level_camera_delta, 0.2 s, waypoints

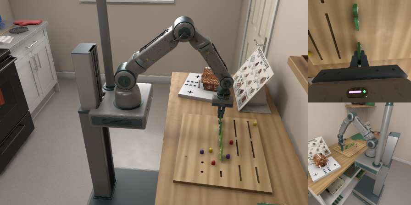R 357 920 1268, 0 100 0, -99 0 17, 6. Base. Camera 984, -1 55 84, 100 1 0

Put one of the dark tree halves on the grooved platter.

R500478504500500499497 B500500500
